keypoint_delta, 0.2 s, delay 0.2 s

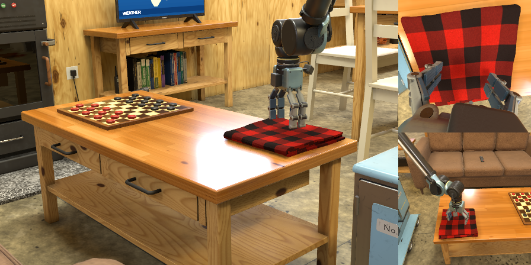R 243 398 1497, -1 100 0, -36 0 93, 106. Camera 903, -1 27 96, 100 3 0

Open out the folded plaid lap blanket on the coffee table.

R526468533435500534567500467
